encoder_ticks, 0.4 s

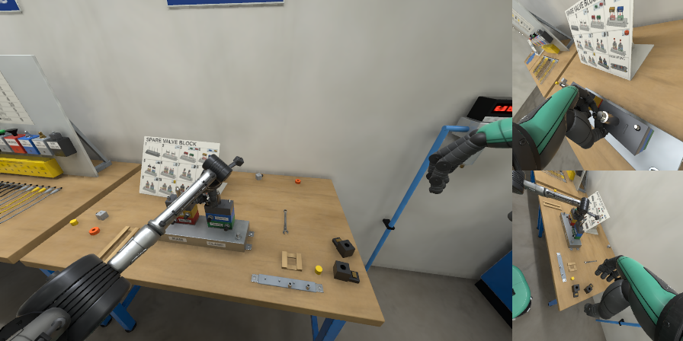R joints 96 113 -50 132 122 -84 -2, 269 -331 445, -1 0 -100, 87 50 -1, 62, tips 15 8 124, 21 85 125, 4 85 125, -13 85 122, -28 88 109. L joints 58 7 -46 68 6 -99 78, 617 102 159, -1 -2 -100, -70 -71 3, 1, tips 17 -35 107, 18 -60 108, 6 -43 74, -10 -40 66, -22 -39 60. Torso joints 322. Base. Camera 114 -11 601, 85 -10 -52, -11 -99 1
3136,3330,1479,3547,3440,1088,2024,62,15,8,124,21,85,125,4,85,125,-13,85,122,-28,88,109,2707,2127,1520,2820,2113,918,2932,1,17,-35,107,18,-60,108,6,-43,74,-10,-40,66,-22,-39,60,322,0,0,2048

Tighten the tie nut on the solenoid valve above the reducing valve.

3138,3330,1482,3547,3443,1085,2025,62,15,8,124,21,85,125,4,85,125,-13,86,122,-28,88,109,2779,2056,1489,2670,2115,832,3127,1,17,-36,107,18,-60,107,6,-44,75,-10,-40,66,-21,-39,60,321,0,0,2048
